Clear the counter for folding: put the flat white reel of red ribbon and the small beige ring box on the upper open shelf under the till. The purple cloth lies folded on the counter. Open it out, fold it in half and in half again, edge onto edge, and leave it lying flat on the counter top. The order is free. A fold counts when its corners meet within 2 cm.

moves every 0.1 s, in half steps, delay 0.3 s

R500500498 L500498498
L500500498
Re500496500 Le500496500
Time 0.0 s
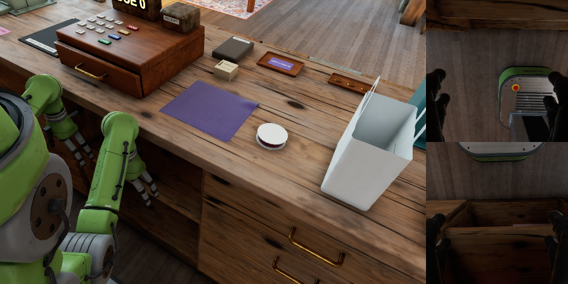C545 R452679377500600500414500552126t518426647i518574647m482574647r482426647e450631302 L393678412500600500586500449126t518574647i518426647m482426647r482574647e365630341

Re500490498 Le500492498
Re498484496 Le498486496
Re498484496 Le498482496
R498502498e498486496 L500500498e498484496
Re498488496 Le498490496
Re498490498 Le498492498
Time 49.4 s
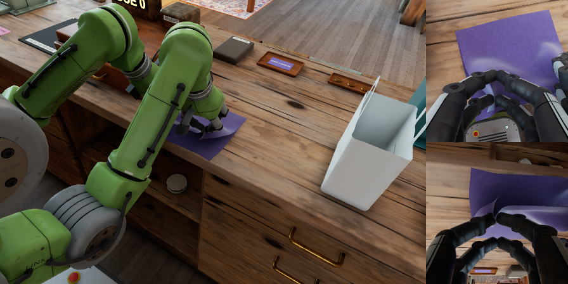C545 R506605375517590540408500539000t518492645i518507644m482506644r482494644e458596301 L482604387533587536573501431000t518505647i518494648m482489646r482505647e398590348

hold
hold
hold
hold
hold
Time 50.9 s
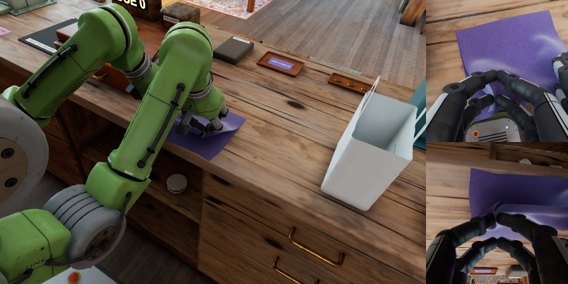C545 R506605375517590540408500539000t518492645i518507644m482506644r482494644e458596301 L482604387533587536573500431000t518505647i518494648m482489646r482504647e398590348

hold
hold
hold
hold
hold
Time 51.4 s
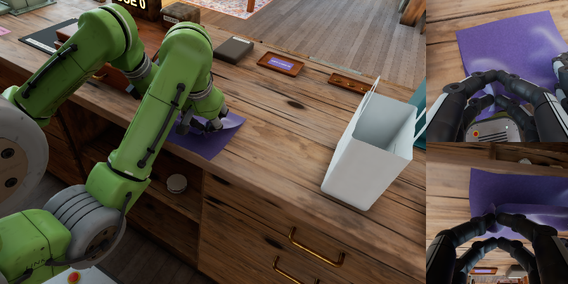C545 R506605375517590540408500539000t518492645i518507645m482506644r482494644e458596301 L482604387533587536573501431000t518505647i518494648m482489646r482504647e398590348

hold
hold
Ri500490496
hold
hold
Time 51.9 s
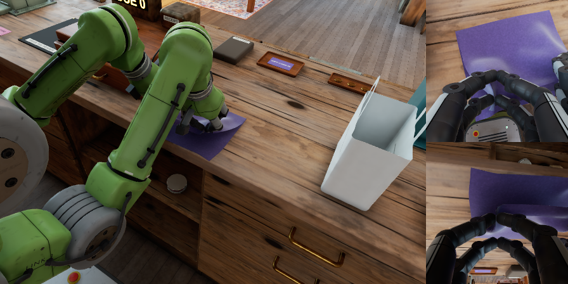C545 R506605375517590540408500539000t518492645i518507645m482506644r482494644e458596301 L482604387533587536573501431000t518505647i518494648m482489646r482504647e398590348

hold
Rr500509497
hold
Rm500491496
hold
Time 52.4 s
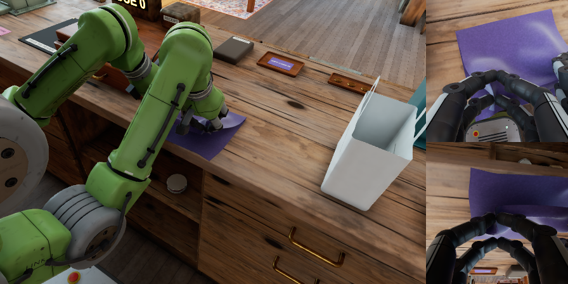C545 R506605375517590540408500539000t518492645i518507645m482506644r482494644e458596301 L482604387533587536573501431000t518505647i518494648m482489646r482504647e398590348

hold
hold
hold
hold
hold
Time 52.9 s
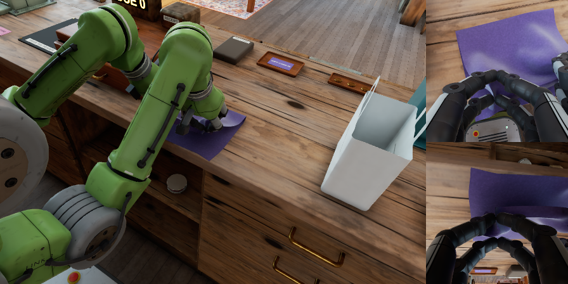C545 R506605375517590540408500539000t518492645i518507645m482506645r482495645e458596301 L482604387533587536573501431000t518505647i518494648m482489646r482504647e398590348

hold
hold
hold
hold
hold
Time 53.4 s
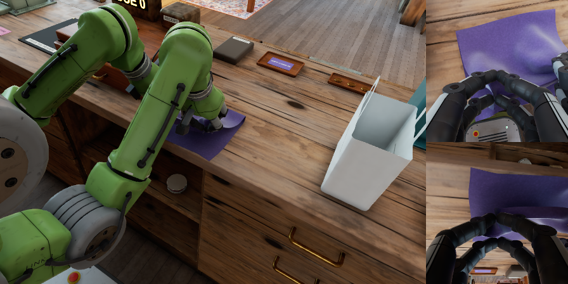C545 R506605375517590540408500539000t518492645i518507645m482506645r482495645e458596301 L482604387533587536573501431000t518505647i518494648m482489646r482504647e398590348

hold
hold
hold
hold
hold
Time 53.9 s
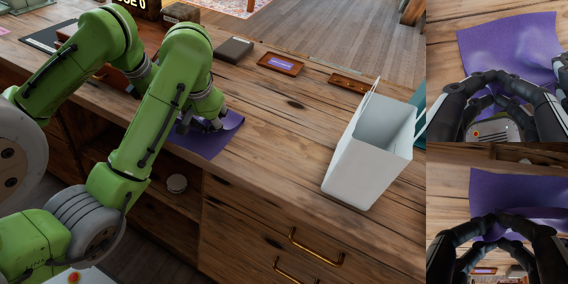C545 R506605375517590540408500539000t518492645i518507645m482506645r482495645e458596301 L482604387533587536573501431000t518505647i518494648m482489646r482505647e398590348

hold
hold
hold
hold
hold
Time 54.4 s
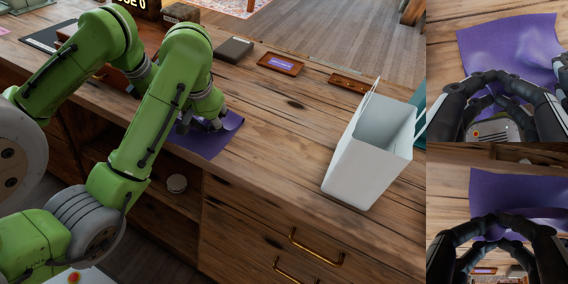C545 R506605375517590540408500539000t518492645i518507645m482506645r482495645e458596301 L482604387533587536573501431000t518505647i518494648m482489646r482505647e398590348

hold
hold
hold
R505482514502502498500 L505484514502500496500
R515464531504504498500 L513466531507502493500
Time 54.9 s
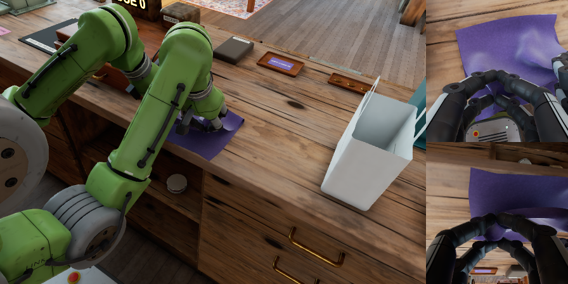C545 R506605375517590540408500539000t518492645i518507645m482506645r482495645e458596301 L482604387533587536573501431000t518505647i518494648m482489646r482505647e398590348

R522452544506506497500 L520454544509502491500
R527444553506508497500 L524448552511502489500
R529442559506508497500 L527446559511504487500
R531448563506506497500 L529450563511504489500
R534458569508506495500 L530460567509504491500
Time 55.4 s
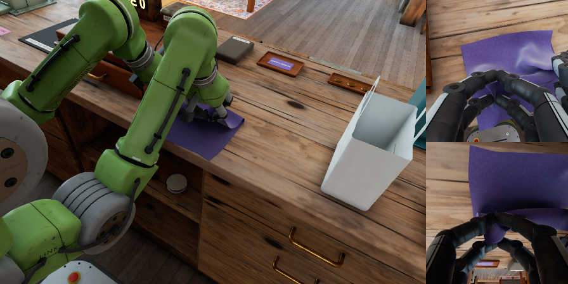C545 R510597383520588543409500542000t518492645i518507645m482506645r482495645e464591310 L486596394538584539572500431000t518505647i518494648m482489646r482505647e403588352

R536466573508506495500 L534468571509504491500
R538472576506504497500 L536476573507504493500
R537480578506504497500 L536482575507502493500
R537492578507504495500e515490531 L535494577507502493500e529490541
R537502578507502495500e522482544 L536504575505502494500e516498523
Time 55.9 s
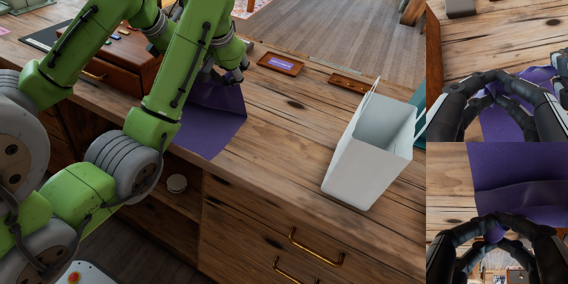C545 R520585402525585546412500548000t518492645i518507645m482506645r482495645e474582327 L496585413546577544569500428000t518505647i518494648m482489646r482505647e411582361

R537512578506502497500 L534514573505502494500
R539520578508504497500 L534522575505500494500
R538530576508504497500 L534530573505500494500
R534536571506502497500 L532538567
R530546565506502497500 L529546563504500496500
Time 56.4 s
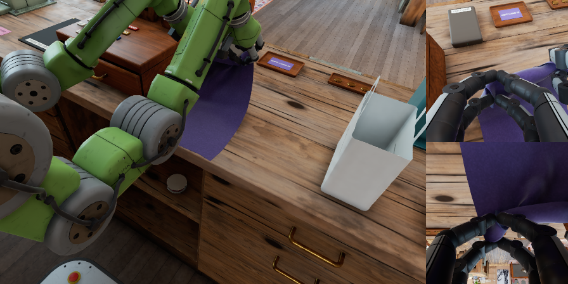C545 R531586424528583548413500550000t518492645i518507645m482506645r482495645e481577340 L506586434550573546568500427000t518505647i518494648m482489646r482505647e417577372

R529556559 L527554557
R525562552504500496500 L522560548
R522562546 L518560542
R517558536 L515556533
R512552525 L510548525
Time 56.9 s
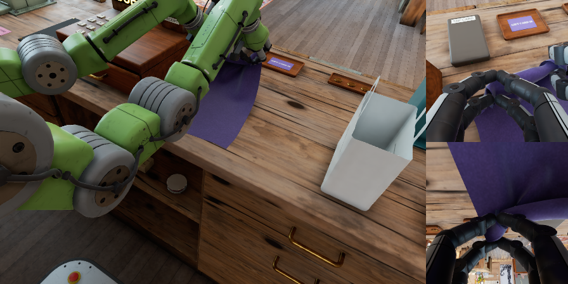C545 R541598442530581550415500552000t518492645i518507645m482506645r482495645e485574349 L515598453551571548569500427000t518505647i518494648m482489646r482505647e422574380

R509542517 L507540515
R505532510 L503530508
R502516504502500498500 L500516504
hold
hold
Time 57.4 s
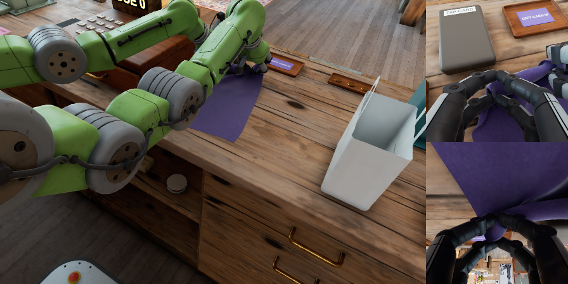C545 R545612451531580551414500552000t518492645i518507645m482506645r482495645e487573353 L520612461551571548568500427000t518505647i518494648m482489646r482505647e425571384

hold
hold
hold
hold
hold
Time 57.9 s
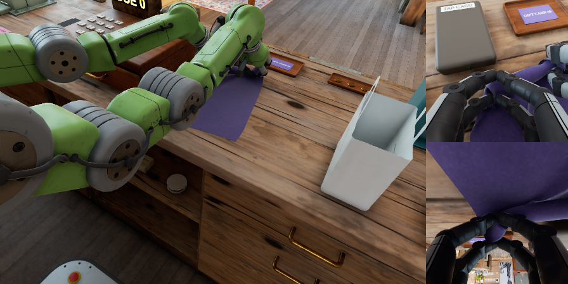C545 R545613452531580552414500552000t518492645i518507645m482506645r482495645e487573353 L520613461552571549568500427000t518505647i518494648m482489646r482505647e425571384

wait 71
R496492496498500502500 L496490496498500502500
R495484492494498503500 L495482492496500504500
R495476492490498505500 L493476489493498505500
R495474492489498507500 L493476489493498505500
R493476489489498507500 L495476492495500506500
R495482490492498505500m500491496 L495480492495500506500t500489495
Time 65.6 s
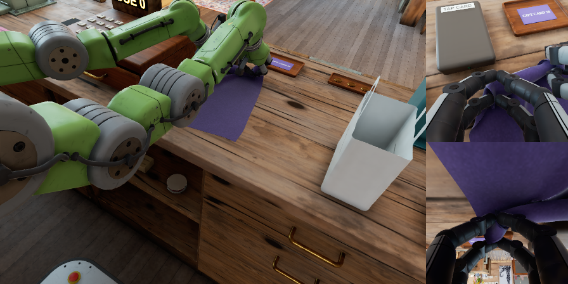C545 R545611451529583548414500551000t518492645i518507645m482506645r482495645e488570354 L519611460549573547569500428000t518505647i518494648m482489646r482505647e426569384

R499488494t501505498i500493497m500494498r500505497 L494488495t500493496i500512494m500511496r500490495
R502494498498500500500t501499500i500501500m500502500r500498500 L494494501t500498498i500505497m500507498r500497498
R502498498t500495501i500506501m500507501r500492501 L492498505t500507500i500494499m500498500r500508500
R502496498t500495501i500506501m500506501 L492498505t500502500i500498499m500503500r500503500
R502498496t500492501i500509501m500508501r500491501 L492500503t500506500i500493499m500496500r500508500
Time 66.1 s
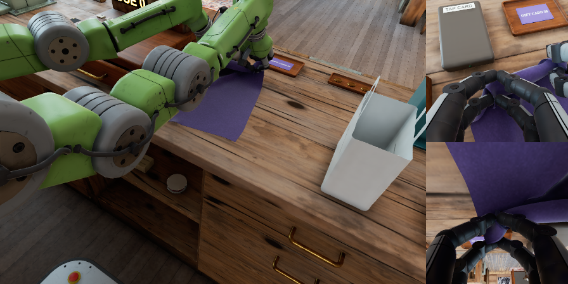C545 R545608449525586544413500550000t518492645i518508645m482507645r482494645e489563356 L519607459547576545569500428000t518506647i518494648m482490647r482505647e427565385

R504498496t500496501i500504501m500504501r500496501 L494498503t500502500i500497500m500499500r500503500
R504498498t500494500i500506500m500507501r500493501 L494498503t500507500i500492500m500493500r500507500
R502496498t500498500i500503500m500504501r500497501 L494498503t500502500i500498500m500498500r500502500
R502496496t500494500i500506500m500507500r500493500 L492498503t500506500i500493500m500493500r500506500
R502500496t500498500i500502500m500503500r500498500 L492496505t500502500i500498500m500498500r500502500
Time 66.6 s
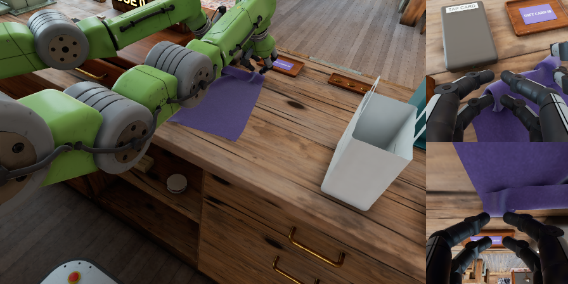C545 R547607449525586543413500550017t518483647i518516647m482516646r482484646e491562356 L518607461547576544569500428009t518513647i518488647m482488646r482513647e426565386

R504498496t500493500i500507500m500507500r500493500 L493496505t500507500i500493500m500493500r500507500
R504498496t500495500 L494498503t500509500i500491500m500491500r500509500
hold
hold
L496496498
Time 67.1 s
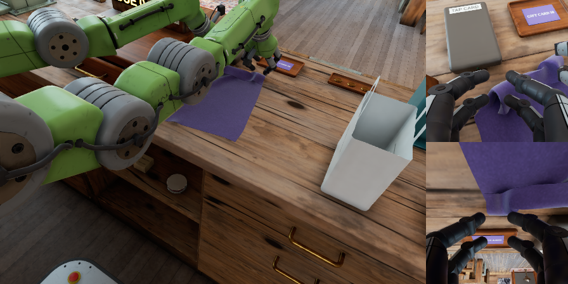C545 R549607449525586544413500550033t518475647i518524647m482524647r482476647e492560356 L517607462547576544569500428026t518522647i518479647m482479647r482521647e426564387

hold
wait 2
R494496495
L494496495
R494496495
hold
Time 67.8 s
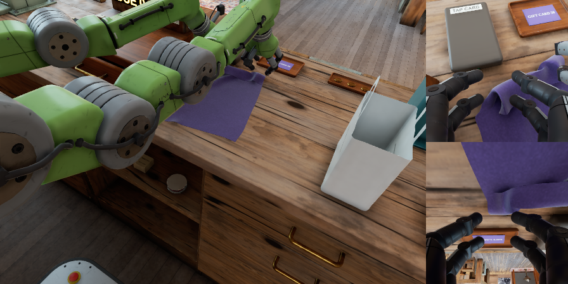C545 R549607449525586544413500550036t518474647i518526647m482526647r482474647e492561356 L517607462547576544569500428035t518526647i518474647m482474647r482526647e426564387

hold
R496498498
R490502495504500496500 L495502492502496498500
R479506486513502491500 L494506477504492496500
R468512477521502488500 L491510465509490493500i500499500r500501500
R462514473527502484500 L490512457511488491500
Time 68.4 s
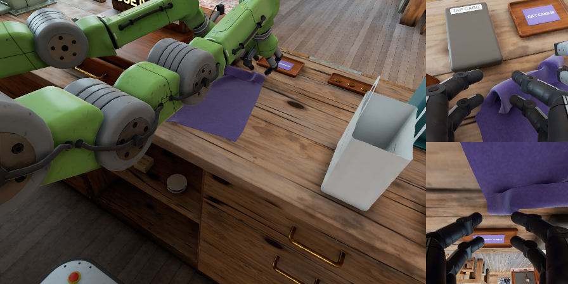C545 R548607449525586544413500550036t518474647i518526647m482526647r482474647e491563355 L517606462547576545569500428035t518526647i518474647m482474647r482526647e425566386

R464516475525502486500e457586444 L490516455511488491500
R472520481519500490500e478538472 L491520465509488493500e487550469
R483524488511500493500e480536472 L492524479505492494500e497526488
R490528495e493524489 L495528490e495522492
R498522504e498512500 L498522500e500512498
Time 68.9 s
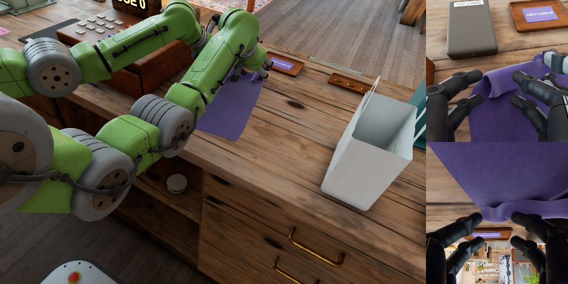C545 R541610444535573559414500552036t518474647i518526647m482526647r482474647e480586342 L515610453547569555576500435036t518526647i518474647m482474647r482526647e421581376

R501512510 L501514508
R503502514 L503504514502500500500
R506496521 L502498518
R508498525 L504500522t500501499
R511498529i500501500 L508500527
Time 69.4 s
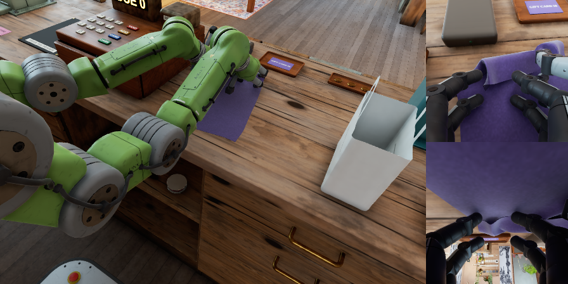C545 R540616445537570561414500552036t518474647i518526647m482526647r482474647e479589341 L515616452546568557578500437036t518526647i518474647m482474647r482527647e421582375

R511498531 L508498527
R511496531 L506498527
R509496529 L506498527
R510496527 L506498527m500499500
R510496527 L506498527
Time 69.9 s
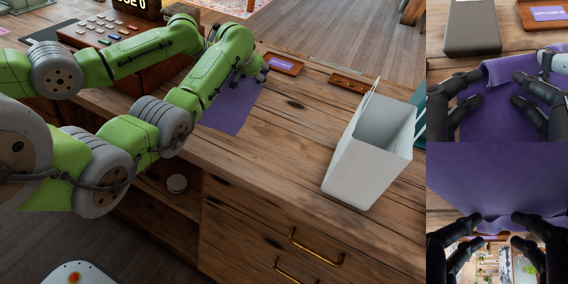C545 R544616453537570561414500552036t518474647i518526646m482526647r482474647e483582348 L517616459546567558578500437037t518526646i518474647m482474647r482526647e424576380

R510494527 L506496527
R508486521 L502490522
R505478512 L499480514
R503474506 L499472508
R502474504 L498472504
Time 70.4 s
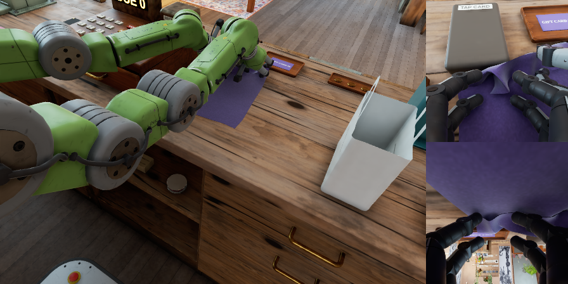C545 R547616461537570561414500552037t518474647i518526646m482526647r482474647e486572355 L520616467546567558578500437037t518527646i518474647m482474647r482526647e428567386

R500482500 L496480500
hold
R496496498
hold
L494496497
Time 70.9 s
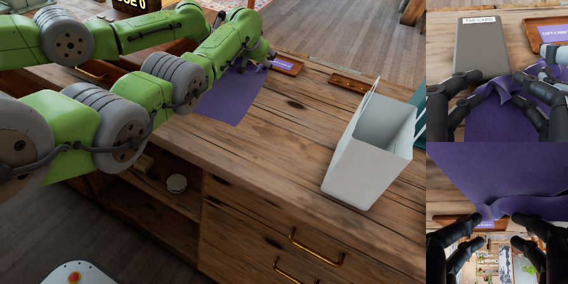C545 R549611463537570561414500552037t518474647i518526646m482526647r482474647e487567357 L521611470546567558578500437037t518527646i518474647m482474647r482527647e429563387

hold
R497486484498500502500t500495500i500505500m500505500r500495500
R501468464492500505500t500493500i500506500m500507500r500493500
R497460447485498509500t500496500i500504500m500504500r500496500
R488462437483498509500t500493500i500507500m500507500r500493500
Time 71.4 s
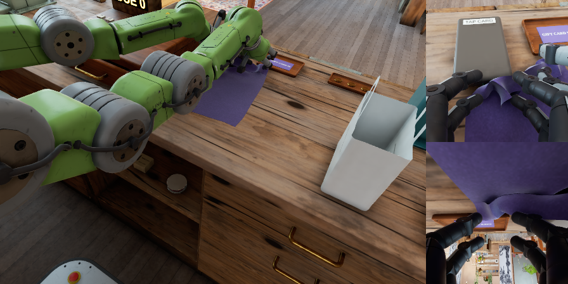C545 R549610462536571561414500552039t518473647i518527646m482527647r482473647e487568356 L521611470546567558578500437037t518527646i518474647m482474647r482527647e429563387

R476472432485498509500t500496500i500504500m500504500r500496500 L495496493t500501500i500499500m500499500r500501500
R468480435487496507500t500493500i500508500m500508500r500492500 L495494492
R463486437487496507500t500497500i500503500m500504500r500496500 L493492489500502498500t500504500i500496500m500496500r500504500
R463488437487496507500t500493500i500507500m500507500r500493500 L493490485502502498500
R463488439487496507500t500496500i500504500m500504500r500496500 L493490483502502498500t500505500i500494500m500494500r500506500
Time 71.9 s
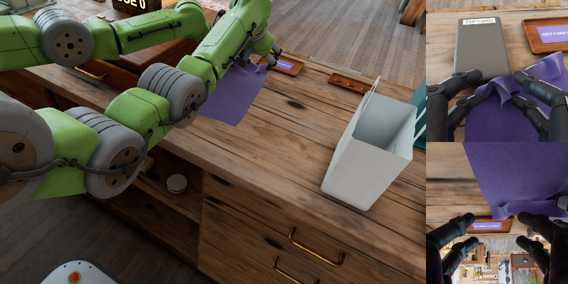C545 R545602446530580552413500550056t518464647i518536647m482536647r482464647e486572349 L521610469546567558578500437039t518528646i518473647m482473647r482527647e429564387

R463488439488496505500t500493500i500508500m500507500r500493500 L493490483502502498500r500504500
R463490437488496505500t500497500i500504500m500504500r500496500 L491490483502502498500t500505500i500495500m500495500r500505500
R463492439489496507500t500493500i500507500m500507500r500493500 L494490481502504496500i500496500m500496500r500504500
R461496444489496507500t500496500i500504500 L494490481t500505500i500495500m500495500r500505500
R458504450490496505500t500493500i500508500m500508500r500492500 L493492483502502498500t500504500i500495500m500495500r500505500
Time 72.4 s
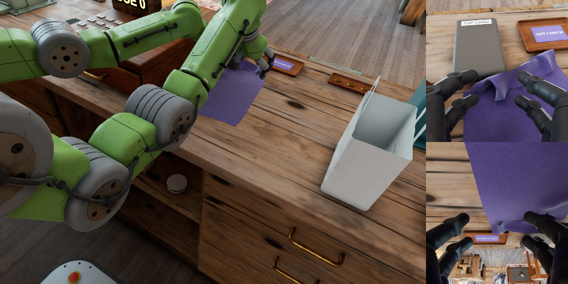C545 R535599429524586545411500546073t518455647i518544647m482544647r482456647e482577341 L520608465549565558577500436051t518534646i518466647m482467647r482533647e426570384

R454508454490496503500t500496500i500504500m500504500r500496500 L493492483502502498500t500505500i500495500m500495500r500505500
R454510456492496503500t500492500i500508500m500508500r500492500 L492498481502502498500t500505500i500494500m500494500r500506500
R454512458492496505500t500497500i500504500m500504500r500496500 L492496481502502498500
R454512458490496505500t500493500i500508500m500508500r500492500 L494498481502502498500t500506501i500494500m500494500r500506500
R454510456490496503500t500498500i500503500m500503500r500497500 L494498481
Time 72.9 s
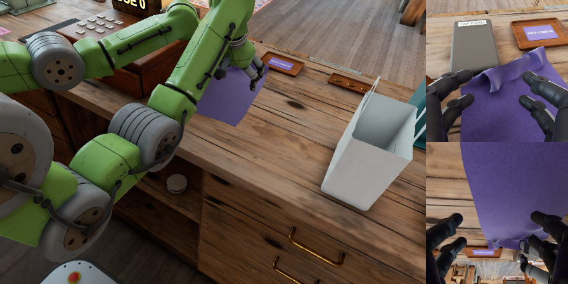C545 R524600415519590540410500543090t518447647i518552647m482553647r482447647e476581333 L519606461551563558575500434066t518541646i518459647m482459647r482541647e423576380

R452512456492496503500t500493500i500507500m500507500r500493500 L493496483500502498500t500507500i500493500m500493500r500507500
R455510460494498503500t500497499i500503499m500503499r500497499e476504474 L495496486t500503500i500496500m500496500r500504500
R463508467494498503500t500492499i500508499m500507499r500493499e482498476 L495498488502502498500t500504500i500495500m500495500r500505500e496510496
R474506476494498503500t500494500i500506500m500506500r500494500 L495498492e496514498
Rm500505500r500495500 L496502496
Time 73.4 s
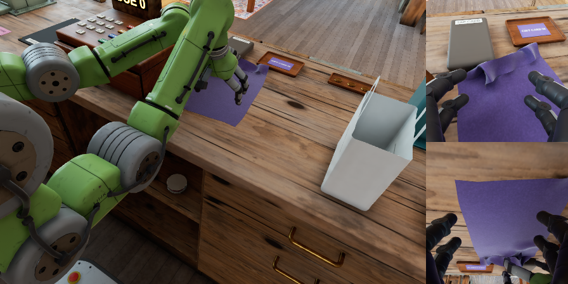C545 R512603404515593534408500540107t518439647i518561647m482561647r482439647e469585325 L518606456553562557574499432082t518549647i518451647m482451647r482549647e421579377

R496500498
L498500500
hold
hold
R493506507t500504500i500497500m500498500r500502500 L504502498502500498500t500501500i500499500m500499500r500501500
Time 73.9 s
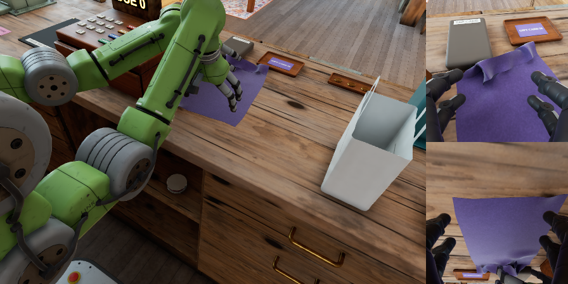C545 R509605401513594532408500539119t518433647i518567647m482567647r482433647e468584322 L518606455554561558573500432087t518551647i518449647m482449647r482551647e420581377

R488518519502500498500i500496501m500496501r500504501 L512510499504500496500t500502500i500498500m500498500r500502500
R488524525t500507501i500490502m500490502r500509502 L518516500504500496500
R488528527504500498500t500503500i500497500m500497500r500503500 L520518500504502496500t500502500i500498500m500498500r500502500
R488526523t500505500i500498499m500498499r500507499 L518516500504502496500
R488524517504500498500t500500499i500499498m500499498r500501498 L512516499504500496500
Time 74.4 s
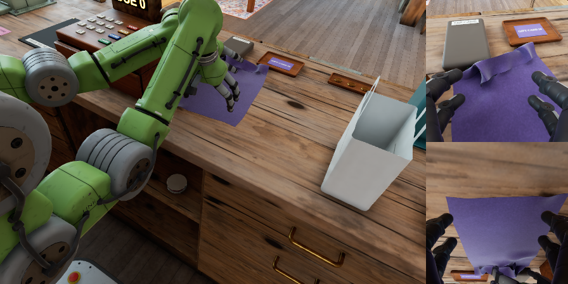C545 R507608404514594532408500539110t518437647i518563648m482563648r482437648e467586324 L520608455555559559573500432090t518553647i518447647m482447647r482553647e421581376

R491524507t500501499i500497499m500497499r500502499 L508516501
R496524502t500502500i500496500m500496500r500502500 L504518502502500498500
R498522500t500504500m500497500 L502512502
R496518500i500494501m500494501r500506501 L502512502
R496510500t500501500i500499500m500499500r500501500 L500506500
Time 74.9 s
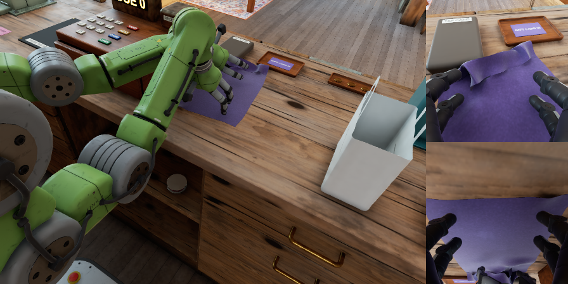C545 R505615409515593535408500539101t518441647i518558646m482558646r482442647e466591324 L524613456556556561573500432092t518554647i518446647m482446647r482554647e423581377

Ri500497500m500497500r500503500 L498500500
Rt500505500i500491500m500491500r500508500
Rt500509500i500485500m500486500r500514500
Ri500488500m500490500r500510500
hold
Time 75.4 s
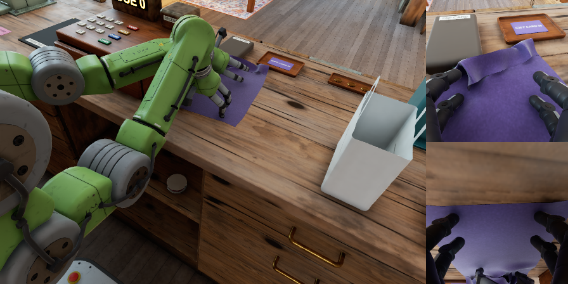C545 R505618409514593535408499539095t518444647i518555646m482552647r482448647e466592324 L525615457556556561573500432092t518554647i518446647m482446647r482554647e424580377

Rt500504500i500495501
L500498500
Rt500503500
R500504498t500502500i500495500m500499500
Rt500495500i500505500m500508500r500492500
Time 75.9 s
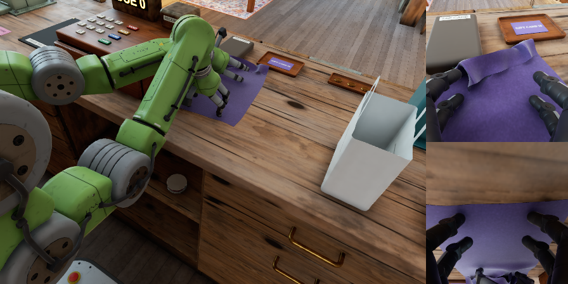C545 R505617409514593535408499539077t518453647i518546646m482542647r482458647e466592324 L525615457556556561573500432092t518554647i518446647m482446647r482554647e424580377

Rt500489500i500511500m500513500r500487500
Rt500488500i500513500
Rt500494500i500514500
R498498500500500500500t500499500i500511499
Rt500501500
Ri500500499
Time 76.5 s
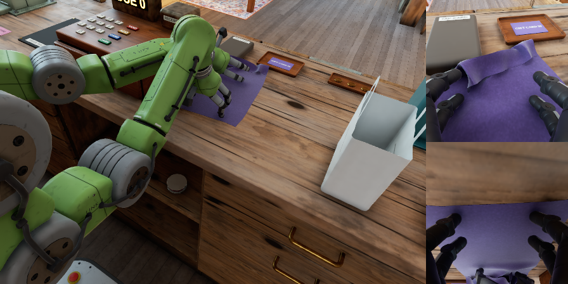C545 R505618409514593535408499539094t518444647i518554647m482554647r482446647e466592324 L525615457556556561573500432092t518554647i518446647m482446647r482554647e424580377

Ri500495501
hold
Ri500496501
R498500498
R498504500498500498500 L496498498
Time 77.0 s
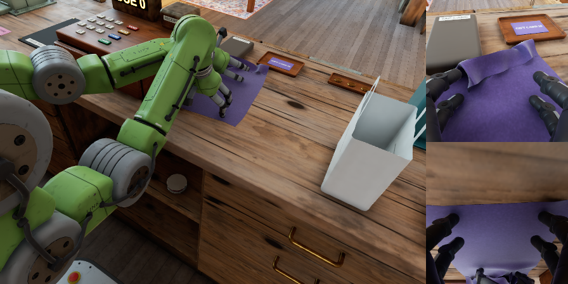C545 R505617409514593535408499539099t518444647i518559646m482555647r482445647e466592324 L525615457556556561573500432092t518554647i518446647m482446647r482554647e424580377

hold
hold
R498504498i500499500
hold
R498498500500500500500i500498500
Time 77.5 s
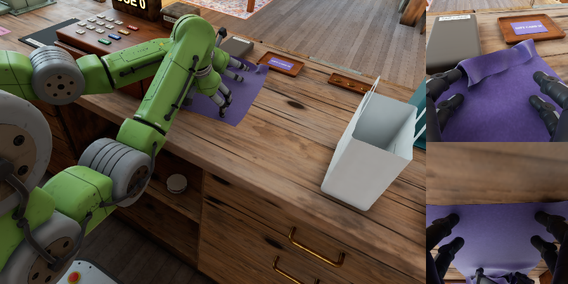C545 R505618409514593535408500539096t518444647i518556647m482555647r482445647e466592324 L525615457557556561573500432092t518554647i518446647m482446647r482554647e424580377

hold
Ri500499500
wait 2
R498502498500500498500
R498504498
hold
R498506498
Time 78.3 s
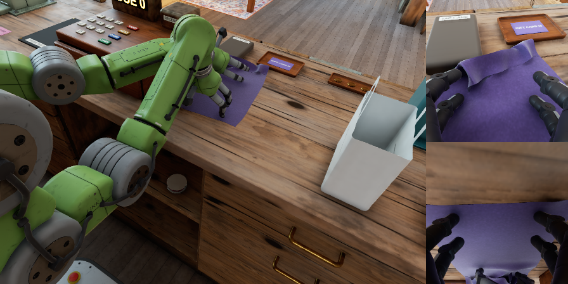C545 R505618409514593535408500539095t518444647i518555647m482555647r482445647e466592324 L525615457556556561573500432092t518554647i518446647m482446647r482554647e424580377

hold
Ri500500501
hold
R496506496498500498500 L498500500
R493506493 L498502500500500498500
R489508487 L500502502
R486508481498502498500 L502500504
R482508476 L503498506
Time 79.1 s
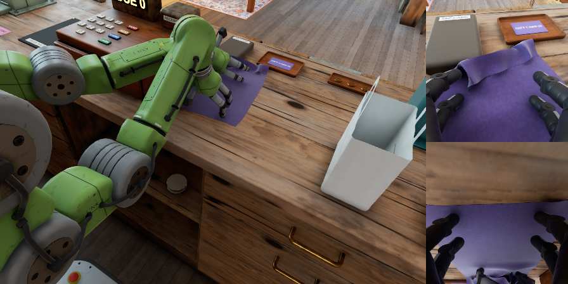C545 R505617409515593535408500540096t518444647i518556647m482555647r482445647e466592323 L525615457557556561573500432092t518554647i518446647m482446647r482554647e424580377

R480508472498502498500 L503496508
R479508468500504498500 L505498510
R475508464500504496500 L507498513
R473508462498504496500 L507498513
R471508459498504498500 L507498513
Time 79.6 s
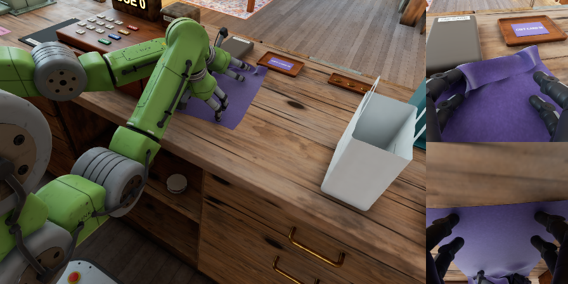C545 R502618403516592535409499542096t518444647i518556647m482555647r482445647e462595318 L526616459557556561573500432092t518554647i518446647m482446647r482554647e426577379

R471508459498506498500i500498500 L507498511
R471508459498506498500 L505498508
R473508462500504496500 L502498504
R475506464500504496500 L498498502
R477508466498504498500i500498501
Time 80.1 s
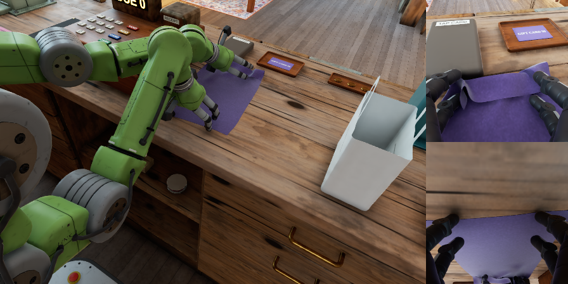C545 R495617393519592536412499547096t518444647i518556646m482555647r482445647e457598308 L529616462557556561573500432092t518554647i518446647m482446647r482554647e430570382

R479508470498502498500t501501500
R482508474498502498500
R486508479498502498500
R487508485
R491508489
